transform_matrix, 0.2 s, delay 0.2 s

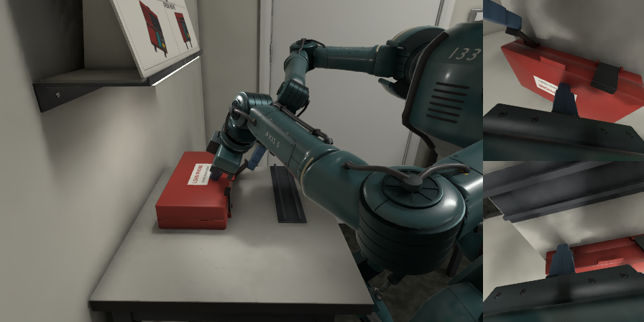R 470 -120 42, 46 -1 -89, 0 100 -1, 0. L 553 -3 72, 39 -43 -82, 19 90 -38, 0. Base. Camera 479 592 378, 2 -91 -42, -100 -2 -1
right matrix: -0.886 -0.001 0.465 0.470 -0.005 1.000 -0.006 -0.120 -0.465 -0.008 -0.886 0.042; gripper: 0.000
left matrix: -0.901 0.186 0.392 0.553 0.001 0.905 -0.426 -0.003 -0.434 -0.384 -0.815 0.072; gripper: 0.000
base: 0.000 0.000 0.000

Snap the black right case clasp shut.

right matrix: -0.886 -0.002 0.463 0.480 -0.005 1.000 -0.006 -0.120 -0.463 -0.008 -0.886 0.047; gripper: 0.004
left matrix: -0.906 0.181 0.382 0.554 0.005 0.908 -0.419 -0.003 -0.422 -0.377 -0.824 0.062; gripper: 0.004
